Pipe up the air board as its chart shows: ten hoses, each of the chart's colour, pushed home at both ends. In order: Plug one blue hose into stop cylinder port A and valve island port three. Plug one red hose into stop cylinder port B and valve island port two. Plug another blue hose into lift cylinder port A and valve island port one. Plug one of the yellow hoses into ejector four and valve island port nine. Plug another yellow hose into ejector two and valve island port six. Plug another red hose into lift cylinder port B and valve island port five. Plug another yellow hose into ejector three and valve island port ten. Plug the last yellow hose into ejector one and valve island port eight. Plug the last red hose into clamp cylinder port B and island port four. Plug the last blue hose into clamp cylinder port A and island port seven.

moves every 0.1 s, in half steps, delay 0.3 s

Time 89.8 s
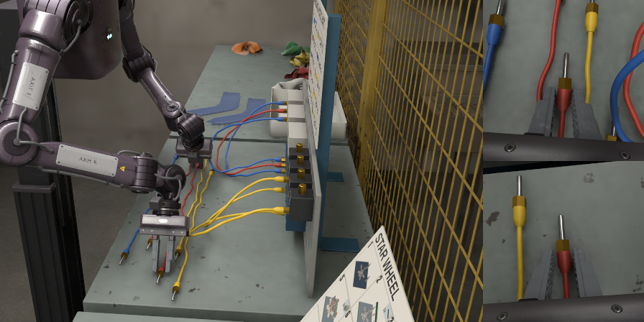C525 R460691511496584445400500507020e388609504 L469691658504584555600500494017e417617698

hold
R499504501503500500500 L501502501
L501498501
L500470497
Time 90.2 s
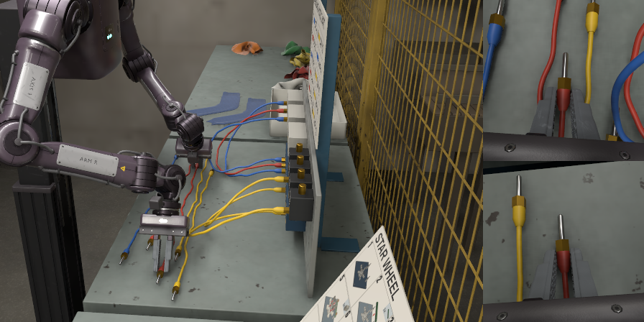C525 R459691511496583445400500507014e388609504 L469691658504584554600500494014e417617698

R499498501 L499436493
R498474504501496499500 L499410490
R501442507500492500500 L499400490501502501500
R504416513500482500500 L499414493501514501500
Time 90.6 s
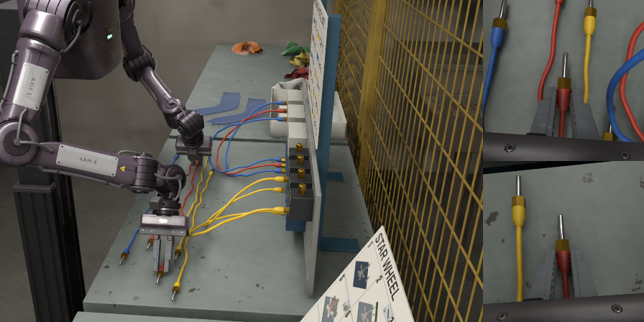C525 R459691511496584446400500507014e387609504 L469684657504584554600499494014e417616699

R509404519500472500500 L502432493500528500500
R514402528500468500500e477492499 L508442490500534500500
R520406534500468500500e485502508 L515448484501536501500
R526412544499468499500e499512514 L524454478501536501500
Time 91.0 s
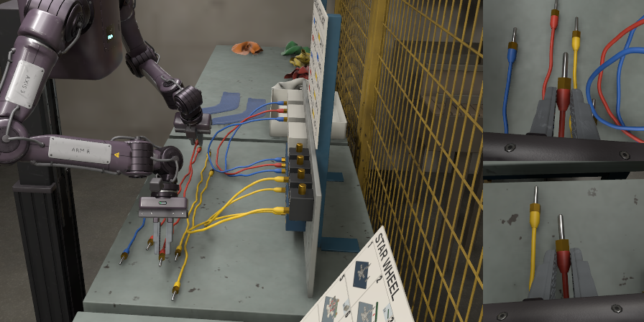C525 R461674514504584446400500493014e382606502 L469666655510584553598500482014e419613704

R534420553499466499500e513520520 L530456473500536500500
R542430564500466500500e531528523 L533460470499538499500
R546446574500468500500e545534526 L533462470499536499500
R550462582501468499500e557534530 L533464468500536500500
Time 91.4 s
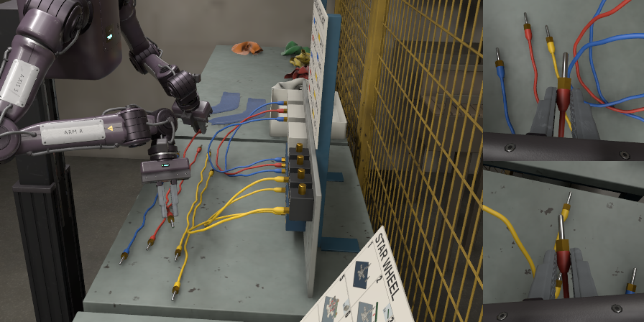C525 R467655523518584449405501467014e381608505 L474655650524584549590501456014e423611705

R551474586501466499500e564532531 L534466466500536500500
R552488587500466500500 L537470469500536500500
R555500588501466499500 L540470469499536499500
R554510589501466499500 L543474469499538499500
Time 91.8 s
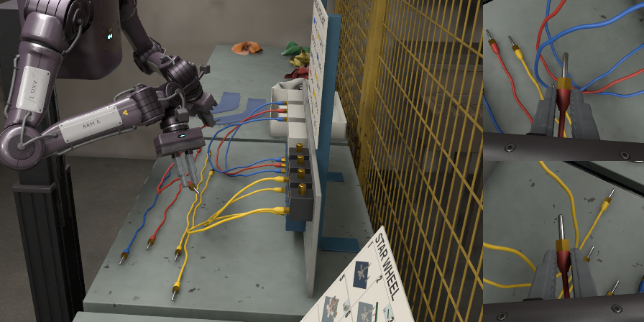C525 R478646541531584456417501445014e393615511 L482647643537584540573500432014e426612703

R554516589503466500500 L544478471500538500500
R554520586503466500500 L549488477500536500500
R552524587501466499500 L552496483499536499500
R554528586501468499500 L553504487499536499500
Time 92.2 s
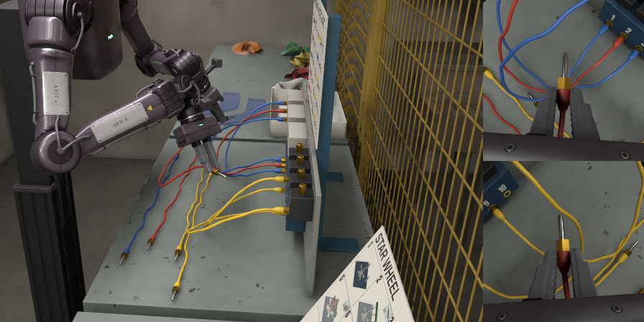C525 R491647561541584465434501425014e408618517 L492641636546584528551500414014e427613700

R554530583503468500500 L554508491500536500500
R553536582504466499500 L554510491500536500500
R551542580504466499500 L553510490499538499500
R550550573503466500500 L553510490500538497500
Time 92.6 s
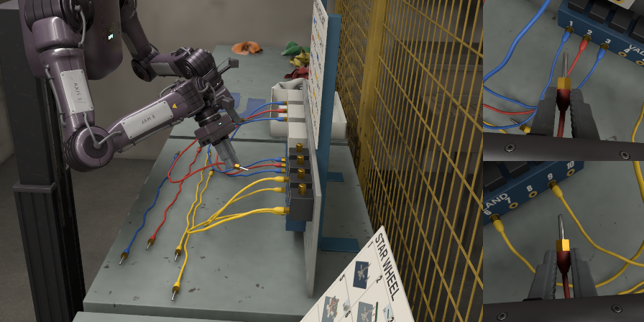C525 R504654580549584477455501411014e424617523 L505642633552584514525500403014e423617695

R549556566503466500500 L550510492501534499500
R544562555503468500500e566460513 L548508494500520500500
R538564539503472500500 L543508494499508499500
R527556521503484500500 L524504497
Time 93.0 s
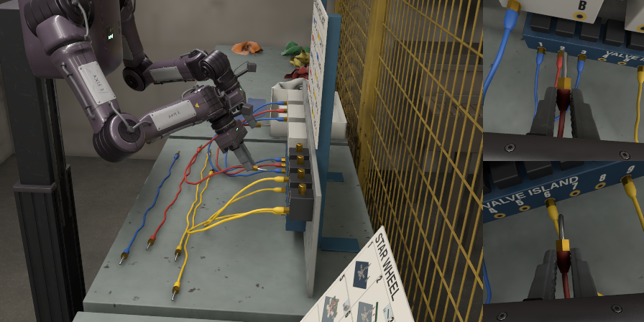C525 R515665597553584491480502402014e440610527 L518644631554584499497500400014e419622684

R515542511501494499500 L504498499500500500500
R504522504501498499500
hold
L497500500
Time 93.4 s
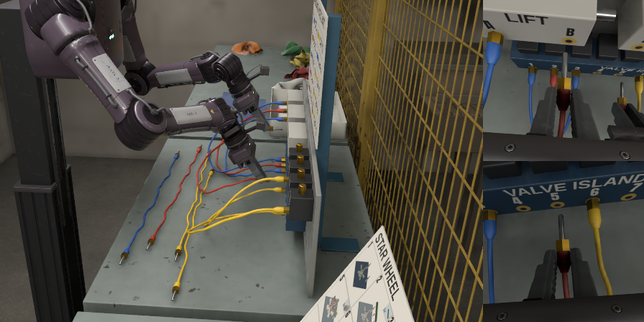C525 R523677603554584498493503400014e448606530 L524646630554584496493500400014e421623680

hold
R499500499
hold
R496500498
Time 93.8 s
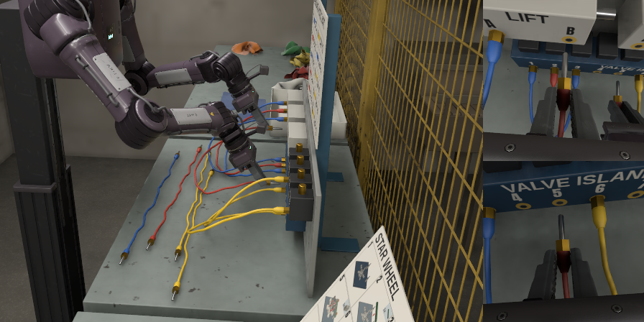C525 R523678603554584499494503400014e449605530 L524646630554584496493500400014e421623680

hold
hold
R497498500
hold
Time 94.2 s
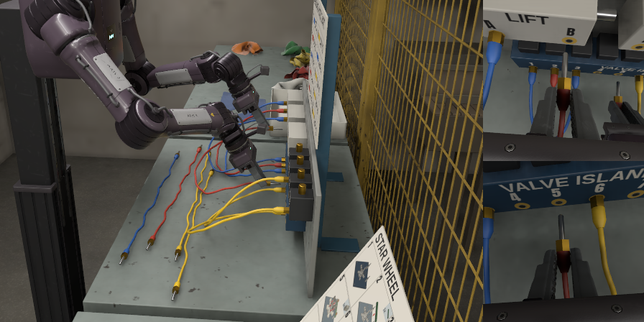C525 R522678603554584499494503400014e448605530 L524646630554584496493500400014e421623680

hold
R508496500 L509496498
R518494499 L519496494
R523496498 L522496494
R521498497 L519496497
R527496497 L511496498
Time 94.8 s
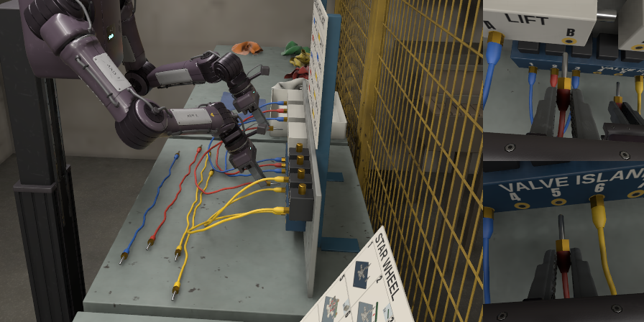C525 R524678603554584499494503400014e449605531 L525646630554584496493500400014e423622679

R537494496 L507498499
R544492495 L506498500
R547492495 L510498499
R541492495 L520496498
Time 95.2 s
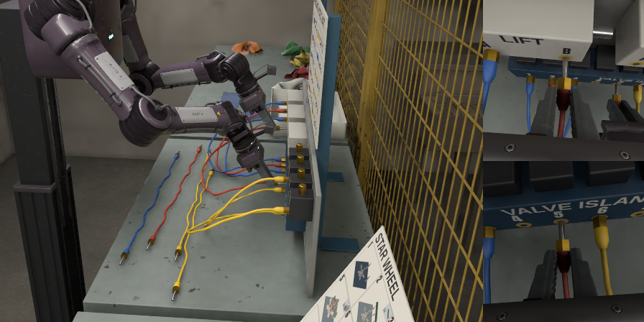C525 R529678602554584499494503400014e451604534 L529645629554584496493500400014e426622677

L533494497
R520492495 L543494496
R516492497e509490492 L545494497499500496500
R517492498 L541494498e527490506
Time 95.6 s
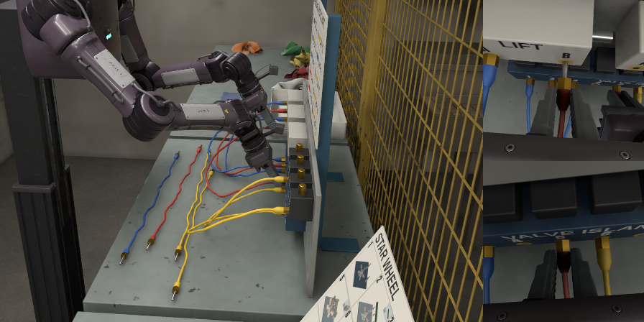C525 R533678602552586499494502400014e452604537 L531645629553585496493500400014e429622675

Le515492513
R514492498 L517492498
R510492499 L510492499
R509492498 L509492498
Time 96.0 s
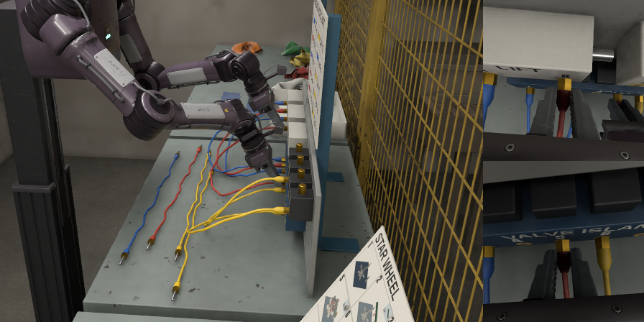C525 R533678602552585499494503400014e453603537 L535645629552586497493501400014e432621673

hold
hold
R510492496502502496510 L510492499497500494510
R510492496502502496506 L510492499497500494506
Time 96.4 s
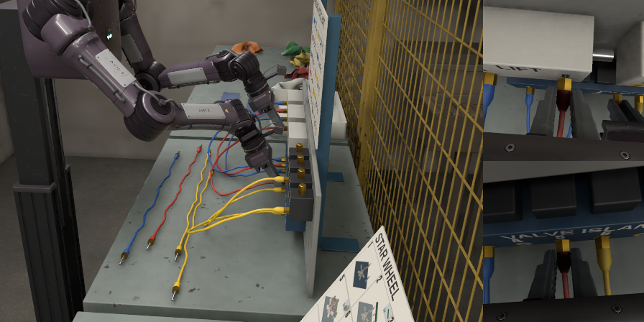C525 R533678602553585499494503400014e453603536 L535645629552585497493500400014e432621674

hold
hold
R510492496
L496498498
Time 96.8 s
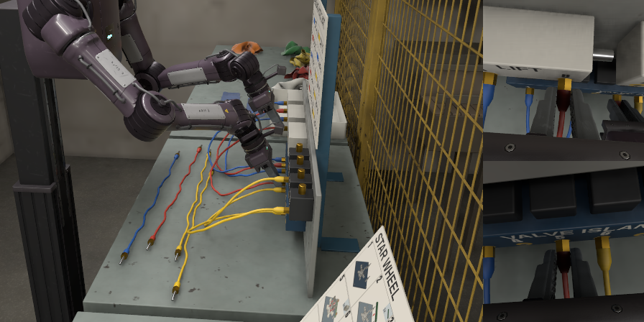C525 R533678602552585500494503400014e453603536 L536644629553584496493499400024e432621674

R479488500 L488484508
R450474502499504499500 L480460523501498499500
R428464501499514499500 L474440537501488499500
R414458500500526500500 L472432544500474500500
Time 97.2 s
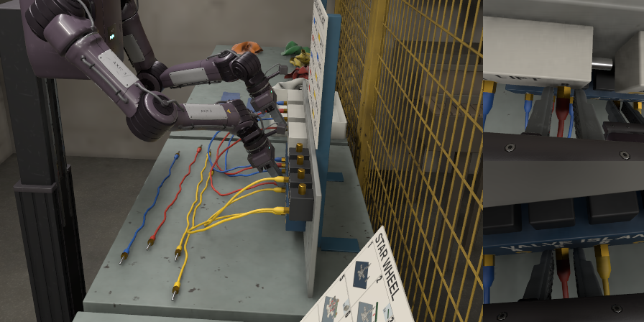C525 R535677602554584499493504400020e453603534 L537644629554584496493499400020e431621674

R411458500500534500500 L469436547500466500500
R411458500499538501500 L464448552500462500500
R414458486499538501500 L453468556501462501500
R418462463499538501500 L441496554501464501500
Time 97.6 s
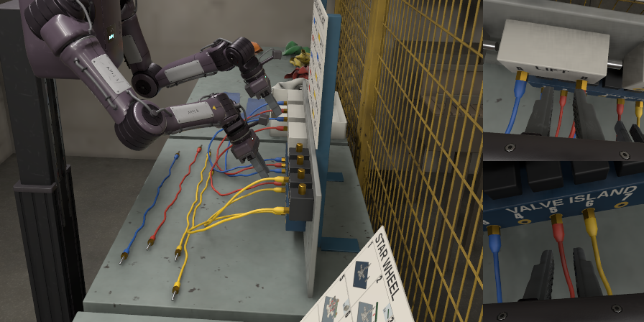C525 R519669602553584492480504402020e444610531 L531631638555584503507499400020e429622674

R426468440497540500500 L432514551500464500500
R436472423497540500500 L428522549500462500500
R443476414499538501500e443512470 L428528546500462500500e462486556
R449480408499538501500e441510467 L430532545501464501500
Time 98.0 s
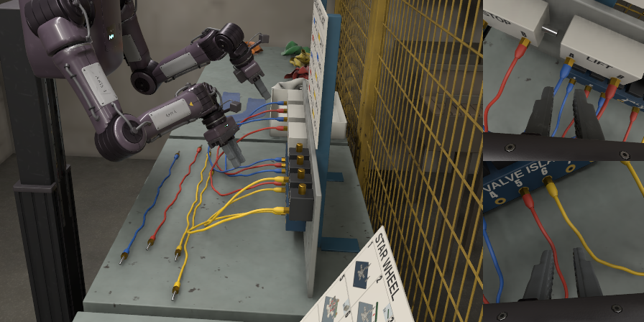C525 R500660597548584477453503412020e431617529 L520627650551584518534500406020e423621685

R452482406499538501500e444504465 L431532546501464501500
R455482406499538501500e446498465 L431534546500464500500
R456484404499538501500e446494465 L431536543500464500500
R455486406499538501500e446492465 L430538542501464501500
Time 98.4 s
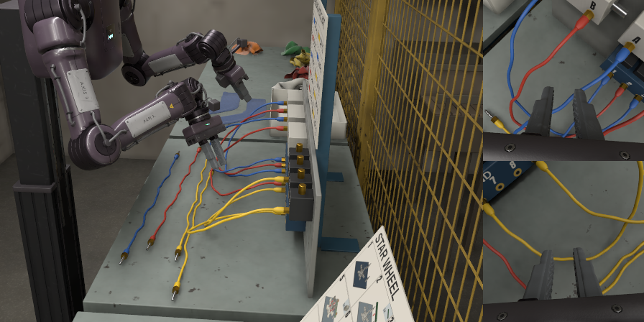C525 R488655578539585464430502429020e418618521 L505634660544584532559500420020e414617698

R455488406497538500500e446488468 L431540541501464501500
R455490406497538500500e446484468 L436544539500464500500
R455502409499538501500 L445552534500464500500
R459518416499538501500 L456564526500464500500
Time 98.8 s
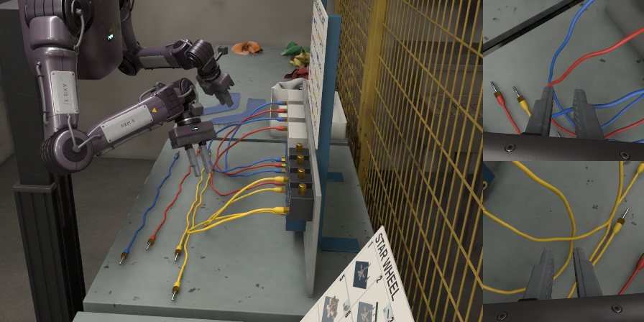C525 R479651557527585454412501452020e405616513 L489642670533584543579500439020e406611709

R469544436499538501500 L471574516500464500500
R483574469499536501500 L484580506499464501500
R490590492497536500500 L493582501499464501500
R494592503497534500500 L496582501500464500500
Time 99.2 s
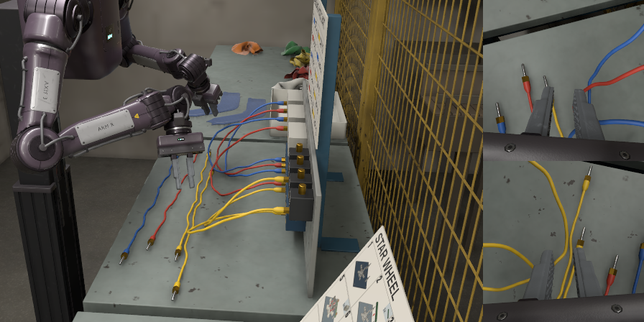C525 R470654538511585448402501480020e395613508 L478655677520584551593500464020e403608712

R494580503500526500500 L494572500500474500500
R496562501501514499500 L494558500500488500500
R494540500 L494538500
R494516500
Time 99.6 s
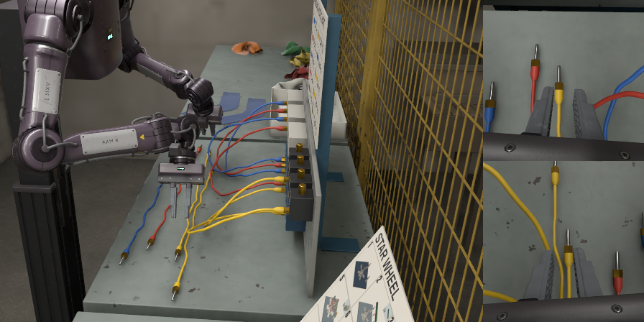C525 R468674536496584445400500506020e399616512 L477674678505584555600500491020e407613706

hold
hold
R500498500
hold
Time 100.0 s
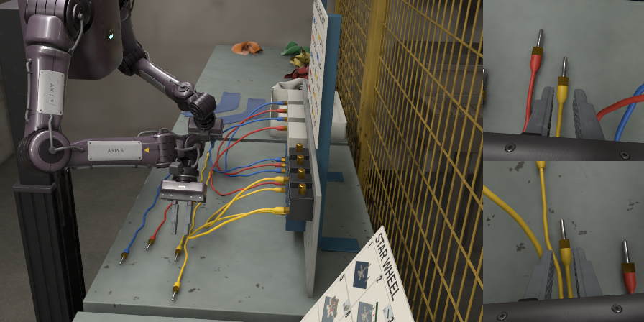C525 R468681536495584446401500510020e400616513 L477681678503584555600500493020e408613705

hold
R500498500
hold
hold
